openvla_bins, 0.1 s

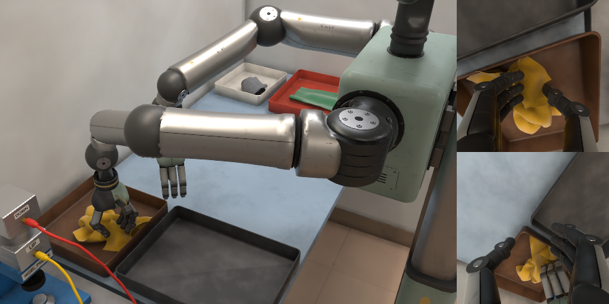R -152 88 1293, 0 83 56, 20 55 -81, 60, tips 0 -40 145, 23 38 146, 0 38 146, -23 38 147. L -299 201 1255, 0 83 56, -78 35 -52, 30, tips 0 25 145, 23 -23 146, 0 -23 146, -23 -23 146. Base. Camera 933, 0 -83 -56

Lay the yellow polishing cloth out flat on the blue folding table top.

128 128 128 128 128 128 122 128 128 128 128 128 128 128 128 128 128 128 128 128 130 130 128 128 128 60 128 128 128 128 128 128 128 128 128 128 128 128 128 128 128
